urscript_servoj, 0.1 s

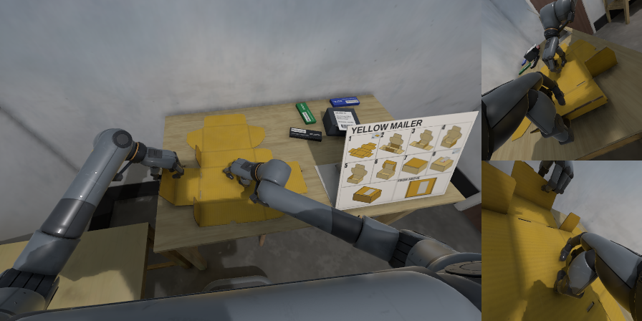R joints 14 36 -53 104 20 -35 17, 502 -29 5, 15 14 -98, 69 70 21, 9, tips 17 28 106, 26 64 109, 6 44 75, -13 40 67. L joints 13 36 -15 101 75 -81 -59, 503 192 65, 0 -7 -100, -11 99 -7, 20, tips 17 -12 110, 24 -53 109, 6 -44 75, -13 -40 67. Torso joints 698. Base. Head -6 54. Camera 119 -7 663, 58 -6 -81, -10 -99 0
servoj([0.2389, 0.6366, -0.9224, 1.8234, 0.3480, -0.6114, 0.2880]) # right
rq_move(230) # right
set_thumb([0.017, 0.028, 0.106]) # right
set_index([0.026, 0.064, 0.109]) # right
set_middle([0.006, 0.044, 0.075]) # right
set_ring([-0.013, 0.040, 0.067]) # right
servoj([0.2306, 0.6307, -0.2633, 1.7628, 1.3079, -1.4184, -1.0358]) # left
rq_move(203) # left
set_thumb([0.017, -0.012, 0.110]) # left
set_index([0.024, -0.053, 0.109]) # left
set_middle([0.006, -0.044, 0.075]) # left
set_ring([-0.013, -0.040, 0.067]) # left
set_torso([0.698])
set_base([0.000, 0.000, 0.0000])
set_head([-0.1001, 0.9487])

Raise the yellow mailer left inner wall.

servoj([0.2321, 0.6248, -0.9268, 1.7878, 0.3435, -0.5784, 0.2794]) # right
rq_move(221) # right
set_thumb([0.016, 0.024, 0.110]) # right
set_index([0.025, 0.064, 0.109]) # right
set_ring([-0.013, 0.040, 0.066]) # right
servoj([0.2383, 0.6284, -0.2659, 1.7518, 1.3086, -1.4192, -1.0372]) # left
rq_move(227) # left
set_thumb([0.017, -0.022, 0.109]) # left
set_index([0.023, -0.048, 0.105]) # left
set_middle([0.006, -0.044, 0.073]) # left
set_ring([-0.013, -0.040, 0.065]) # left
set_base([0.000, 0.000, -0.0003])
